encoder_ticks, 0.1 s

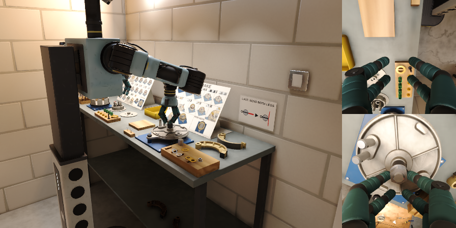R joints 70 23 -90 99 74 -89 132, 398 -37 107, -7 -5 -100, 57 -82 0, 23, tips 19 -20 131, 19 20 131, -19 13 130, -19 -14 130. L joints 82 99 -89 140 -95 85 -137, 303 335 200, 0 0 -100, -100 -3 0, 32, tips 19 24 131, 19 -24 131, -19 -24 131, -19 23 131. Torso joints 813. Base. Camera -319 -1090 527, 55 79 -29, 82 -57 0
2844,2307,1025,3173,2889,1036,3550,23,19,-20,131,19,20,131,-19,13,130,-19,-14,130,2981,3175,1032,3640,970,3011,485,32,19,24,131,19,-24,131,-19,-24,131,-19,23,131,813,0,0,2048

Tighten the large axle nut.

2814,2308,1059,3174,2880,1034,3865,8,19,-16,130,19,17,130,-19,14,130,-19,-17,130,2981,3174,1033,3640,971,3013,485,32,18,24,131,19,-24,131,-19,-24,131,-19,24,131,812,0,0,2048
